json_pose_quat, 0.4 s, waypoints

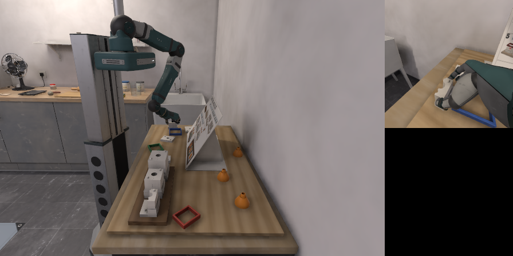R 198 296 58, -21 56 -80, 94 35 0, 36, tips 15 11 124, 15 80 125, 6 45 63. Base. Camera 626 -952 528, -21 91 -36, 97 24 2
{"arm": {"position": [0.198, 0.296, 0.058], "rotation": [0.258, -0.543, -0.780, -0.177], "gripper": 0.036, "thumb": [0.015, 0.011, 0.124], "index": [0.015, 0.080, 0.125], "middle": [0.006, 0.045, 0.063]}, "base": [0.000, 0.000, 0.000]}

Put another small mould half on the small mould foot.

{"arm": {"position": [0.197, 0.297, 0.059], "rotation": [0.197, -0.496, -0.838, -0.116], "gripper": 0.021, "thumb": [0.016, 0.017, 0.124], "index": [0.015, 0.074, 0.125], "middle": [0.006, 0.045, 0.065]}}
